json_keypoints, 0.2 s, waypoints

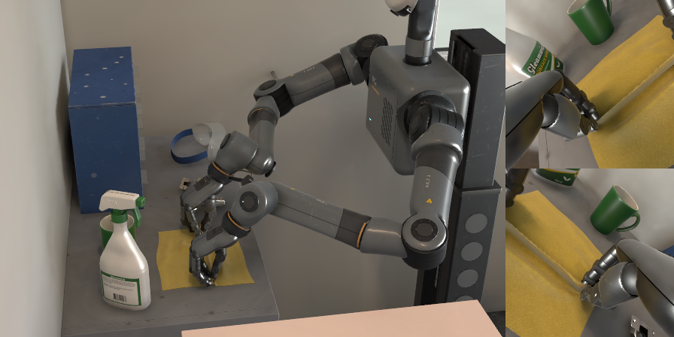R 601 110 19, -2 0 -100, 99 16 -2, 0, tips 16 40 124, 24 52 125, 6 52 125, -13 51 121. L 598 293 20, -2 0 -100, -100 8 2, 0, tips 14 -41 123, 24 -52 125, 6 -54 124, -13 -51 121. Camera 739 1724 1054, -14 -87 -47, -99 16 0
{"right": {"points": [602.9, 110.0, 139.2, 591.0, 108.1, 19.4, 610.8, 111.3, 19.1], "thumb": [15.9, 39.6, 123.8], "index": [23.9, 52.4, 125.4], "middle": [5.6, 51.6, 124.6], "ring": [-13.0, 51.4, 121.1]}, "left": {"points": [600.7, 293.1, 139.8, 588.3, 293.8, 20.0, 608.2, 292.1, 19.6], "thumb": [14.4, -41.0, 123.4], "index": [23.9, -51.9, 124.9], "middle": [5.6, -53.8, 124.2], "ring": [-12.9, -51.2, 121.2]}}

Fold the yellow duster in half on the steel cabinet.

{"right": {"points": [602.7, 108.9, 139.6, 584.5, 106.1, 19.9, 617.7, 111.4, 19.4], "thumb": [16.9, 31.6, 123.8], "index": [24.9, 65.4, 126.4], "middle": [5.6, 62.6, 124.6], "ring": [-14.0, 61.4, 121.1]}, "left": {"points": [601.4, 293.6, 140.6, 582.4, 295.2, 20.9, 615.8, 292.4, 20.3], "thumb": [17.4, -31.0, 123.4], "index": [24.9, -63.9, 124.9], "middle": [5.6, -61.8, 124.2], "ring": [-13.9, -59.2, 121.2]}}
